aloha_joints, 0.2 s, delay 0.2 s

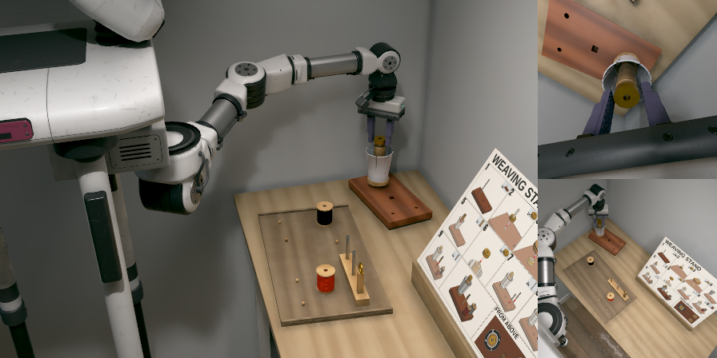R joints -61 101 99 57 76 89 -44, 801 354 1005, 0 0 -100, -74 67 0, 37. Torso joints 681. Base. Camera 208 -1185 1857, 16 85 -51, 98 -21 -4
[-1.057, 1.768, 1.723, 0.997, 1.328, 1.551, -0.760, 0.33, 0.681, 0.000, 0.000, 0.000]

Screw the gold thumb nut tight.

[-1.057, 1.768, 1.723, 0.997, 1.328, 1.551, -0.760, 0.28, 0.681, 0.000, 0.000, 0.000]
